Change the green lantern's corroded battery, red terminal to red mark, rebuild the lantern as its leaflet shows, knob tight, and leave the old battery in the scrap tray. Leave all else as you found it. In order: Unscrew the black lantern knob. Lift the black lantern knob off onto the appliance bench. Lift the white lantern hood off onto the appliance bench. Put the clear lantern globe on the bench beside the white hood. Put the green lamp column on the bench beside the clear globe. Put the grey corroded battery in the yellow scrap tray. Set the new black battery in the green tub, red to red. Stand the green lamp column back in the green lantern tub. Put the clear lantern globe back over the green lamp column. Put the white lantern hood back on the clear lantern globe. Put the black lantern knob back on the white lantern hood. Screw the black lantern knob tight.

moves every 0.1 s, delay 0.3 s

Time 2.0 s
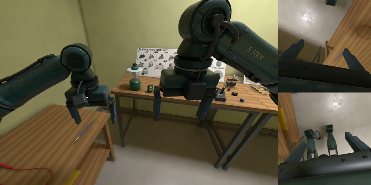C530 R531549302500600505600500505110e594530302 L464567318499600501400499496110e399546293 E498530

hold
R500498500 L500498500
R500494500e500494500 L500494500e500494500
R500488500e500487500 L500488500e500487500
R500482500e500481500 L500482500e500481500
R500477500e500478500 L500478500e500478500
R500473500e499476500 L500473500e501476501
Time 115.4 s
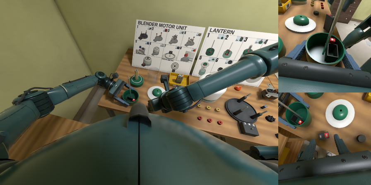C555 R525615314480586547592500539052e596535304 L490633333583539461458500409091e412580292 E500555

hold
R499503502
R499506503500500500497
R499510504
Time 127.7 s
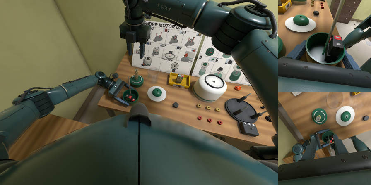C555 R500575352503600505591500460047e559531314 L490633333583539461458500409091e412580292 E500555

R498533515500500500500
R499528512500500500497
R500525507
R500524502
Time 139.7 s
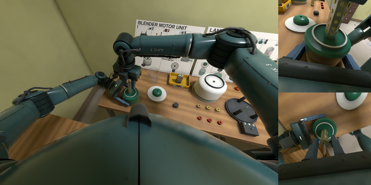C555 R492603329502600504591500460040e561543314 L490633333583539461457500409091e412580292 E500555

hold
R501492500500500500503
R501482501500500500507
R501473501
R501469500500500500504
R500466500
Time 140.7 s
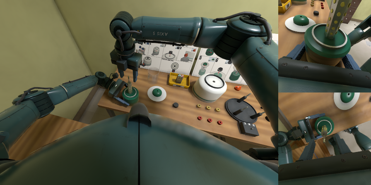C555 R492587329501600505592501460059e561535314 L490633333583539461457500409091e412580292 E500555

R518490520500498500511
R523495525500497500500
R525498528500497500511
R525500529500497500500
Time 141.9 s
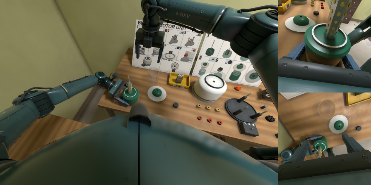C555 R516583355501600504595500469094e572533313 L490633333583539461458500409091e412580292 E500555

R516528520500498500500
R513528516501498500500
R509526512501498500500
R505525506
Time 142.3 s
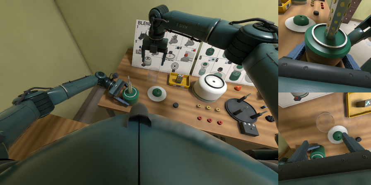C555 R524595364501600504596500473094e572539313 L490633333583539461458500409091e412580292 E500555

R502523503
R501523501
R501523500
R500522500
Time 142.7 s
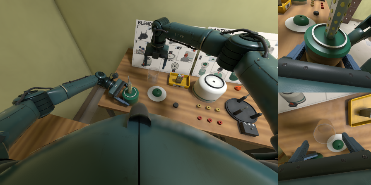C555 R527607369501600504597500475094e569545313 L490633333583539461458500409091e412580292 E500555

R500521500
R500516500
R500511500
R499505501
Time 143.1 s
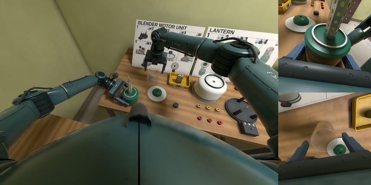C555 R528617369501600504597500475094e568550312 L490633333583539461458500409091e412580292 E500555

hold
R500500500
hold
R501500500500500500496
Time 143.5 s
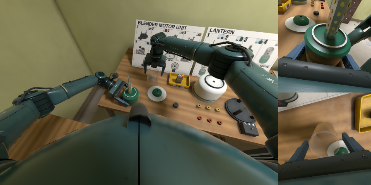C555 R527621369501600505597500475094e566552312 L490633333583539461458500409091e412580292 E500555

R500500499
R500501498
R500501499500500500496
hold
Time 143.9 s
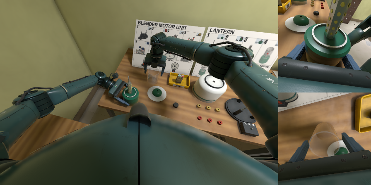C555 R528621369501600505597500475090e566552312 L490633333583539461458500409091e412580292 E500555

R500500500500500500496
hold
R500500500500500500496
hold
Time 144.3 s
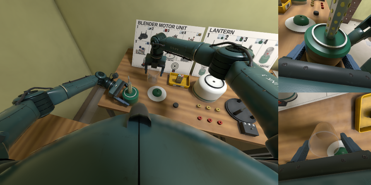C555 R528621369501600505597500475086e566552312 L490633333583539461458500409091e412580292 E500555

R500500500500500500496
hold
R500500500500500500496
hold
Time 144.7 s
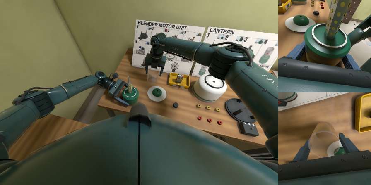C555 R528621369501600505597500475078e567552312 L490633333583539461458500409091e412580292 E500555

R500500500500500500496
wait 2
R500493500
R500485499
R500477500
R500474499
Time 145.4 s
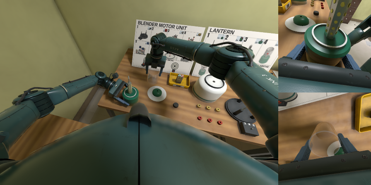C555 R528621369501600505597500475073e567552312 L490633333583539461457500409091e412580292 E500555

R500472499
R499471498
R497467496500499500500
R495465494500498500500
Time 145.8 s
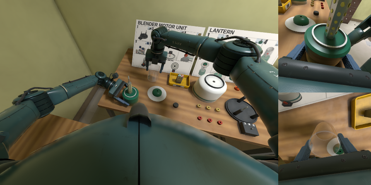C555 R528612368501600505597500475073e569548312 L490633333583539461457500409091e412580292 E500555

R492461491499498500500
R490459489499498500500
R489459488500498500500
R489461488500497500500
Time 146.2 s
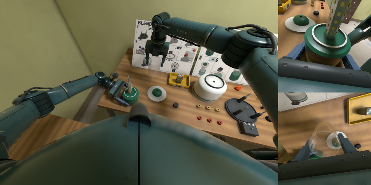C555 R526598367501600505597500476073e572541313 L490633333583539461457500409091e412580292 E500555

R490462489
R491462489500498500500
R490464488500497500500
R488468487500497500500
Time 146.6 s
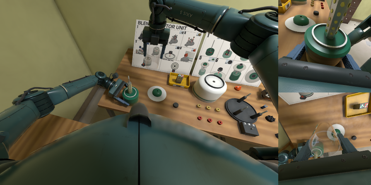C555 R522581362501600505598500480073e572533313 L490633333583539461457500409091e412580292 E500555

R483479484499496500500
R480489480499496500500
R478495477500496500500
R477498476500495500500
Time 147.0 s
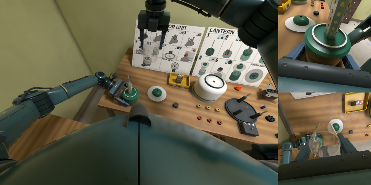C555 R518566357500600505599500484073e571525312 L490633333583539461457500409091e412580292 E500555

R476501476500495500500
R476502476500495500500
R476501476500495500500
R476500476499496500500
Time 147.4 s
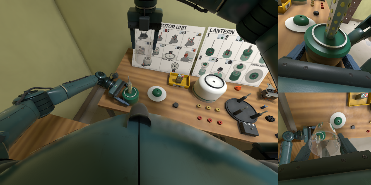C555 R509562348500600505600500490073e568523312 L490633333583539461457500409091e412580292 E500555

R478502477499496500500e488496500
R482505480500496500500
R489512486
R496518492
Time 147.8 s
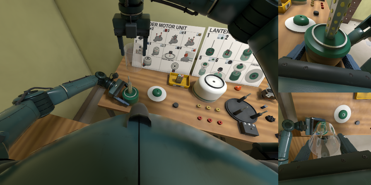C555 R498563338500600505600500497073e562523313 L490633333583539461457500410091e412580292 E500555

R499522497
R500523499
R500522499
R501522500
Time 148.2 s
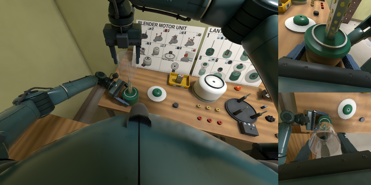C555 R493568331500600505600500501073e560524313 L490633333583539461457500409091e412580292 E500555

R500522500
R500522500
R500522500
R500523500
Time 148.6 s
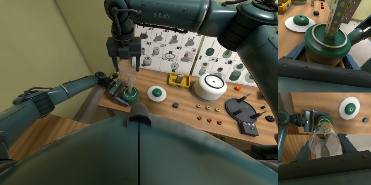C555 R493578331500600505600500501073e561529314 L490633333583539461457500409091e412580292 E500555

R499523501
R499522501
R500521500
R500521499
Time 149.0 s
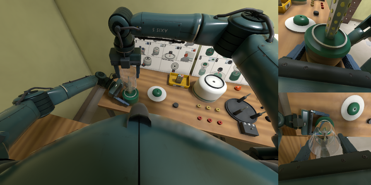C555 R493588331500600505600500501073e561534314 L490633333583539461457500409091e412580292 E500555

R500516499
R501510499
R501504499
R500501500
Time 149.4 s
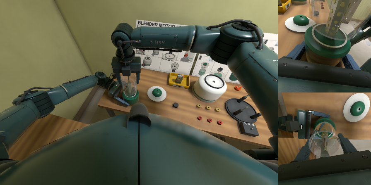C555 R493597331500600505600500501073e560539314 L490633333583539461457500409091e412580292 E500555

hold
hold
R500501499
R500502499
R500504500
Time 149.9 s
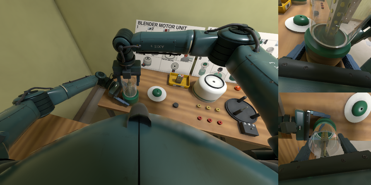C555 R493600331500600505600500501073e561541314 L490633333583539461457500409091e412580292 E500555

R500505500
R500505500
R500504500
R500503500
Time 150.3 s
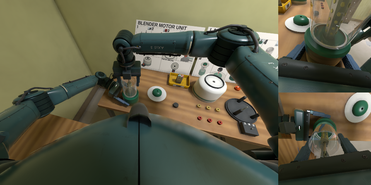C555 R493601331500600505600500501073e561541314 L490633333583539461457500409091e412580292 E500555

R500503500
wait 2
R500502500
R500501499500500500520
hold
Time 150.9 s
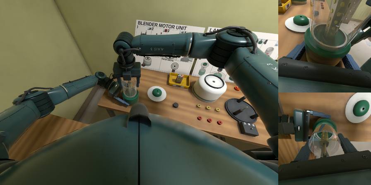C555 R493602331500600505600500501073e560542314 L490634333583539461457500409091e412581293 E500555

hold
hold
hold
hold
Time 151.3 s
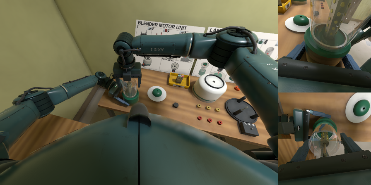C555 R493603331500600505600500501091e561542314 L490633333583539461457500409091e412580292 E500555

R500492500
R500483500
R500476501
R500472501
R500470501
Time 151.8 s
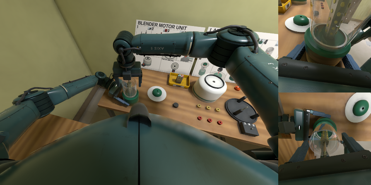C555 R493600331500600505600500501093e561541314 L490633333583539461457500409091e412580292 E500555

R500470501
R501470501
R503471502500500500497
R510479503
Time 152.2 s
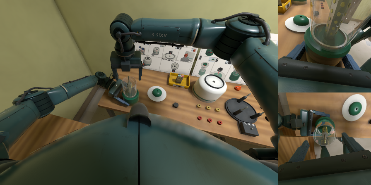C555 R493588331500600505600500501093e561536314 L490633333583539461457500409091e412580292 E500555

R518487504500500500497
R527495507
R533500509
R537502508
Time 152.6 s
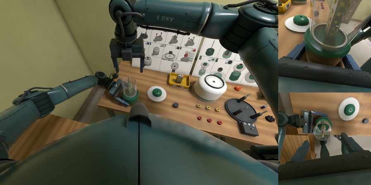C555 R495578332500600505600500501090e563530314 L490633333583539461457500409091e412580292 E500555

R538502508500500499496
R537503509
R535506510499500500496
R531511509
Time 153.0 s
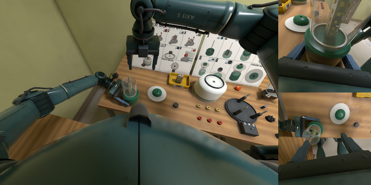C555 R510577335499600505600501501084e575530312 L490633333583539461457500409091e412580292 E500555

R526517507
R518525504
R511532502
R508538501
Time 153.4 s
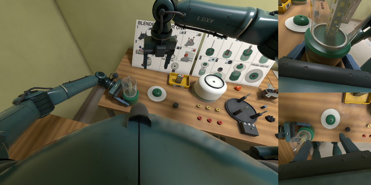C555 R525581339499600504600501501080e587532308 L490633333583539461457500409091e412580292 E500555

R506540502
R507541502
R507539501
R506539501
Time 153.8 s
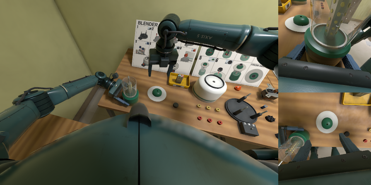C555 R529593340500600504600500501080e591538307 L490633333583539461458500409091e412580292 E500555

R505538501
R503533500
R502527500
R501524500
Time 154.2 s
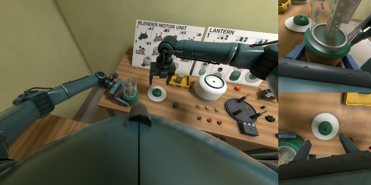C555 R532613341500600504600500501080e592547305 L490633333583539461458500409091e412580292 E500555

R499522500
R499520500
R499519501
R499515500
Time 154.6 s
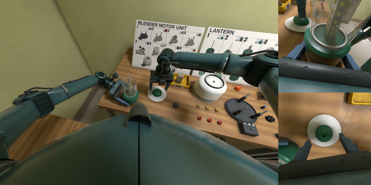C555 R533625341500600504600500501080e591553305 L490633333583539461458500409091e412580292 E500555

R499509500
R500504500
hold
hold
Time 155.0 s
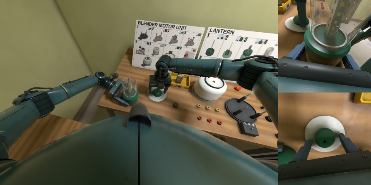C555 R533632341500600504600500501080e589557305 L490633333583539461457500409091e412580292 E500555

R501501501500500500495
R501501502
R501501501500500500495
hold
R500500500500500500495
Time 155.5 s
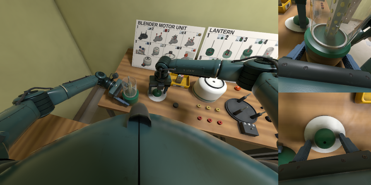C555 R533633341500600504600500501075e589557304 L490633333583539461457500409091e412580292 E500555

hold
R500500500500500500495
hold
R500500500500500500495
